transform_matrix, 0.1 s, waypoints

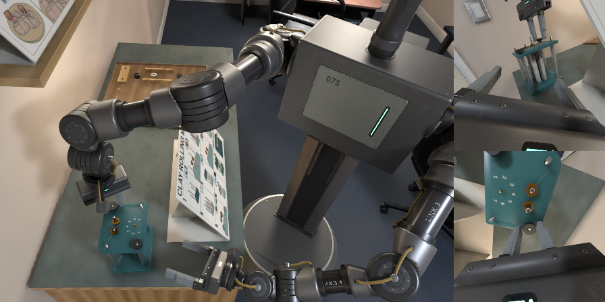R 607 -402 174, 0 0 -100, 91 -42 0, 32. L 600 -182 121, 29 -96 0, -83 -25 -50, 110. Base. Camera 808 41 920, -56 -31 -77, -56 83 7
right matrix: 0.420 0.907 0.002 0.607 0.907 -0.420 0.000 -0.402 0.001 0.002 -1.000 0.174; gripper: 0.032
left matrix: -0.479 -0.829 0.287 0.600 -0.140 -0.250 -0.958 -0.182 0.866 -0.499 0.004 0.121; gripper: 0.110
base: 0.000 0.000 0.000

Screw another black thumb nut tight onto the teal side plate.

right matrix: -0.046 0.999 0.002 0.607 0.999 0.046 0.001 -0.402 0.001 0.002 -1.000 0.174
left matrix: -0.480 -0.829 0.287 0.600 -0.140 -0.250 -0.958 -0.182 0.866 -0.500 0.004 0.121
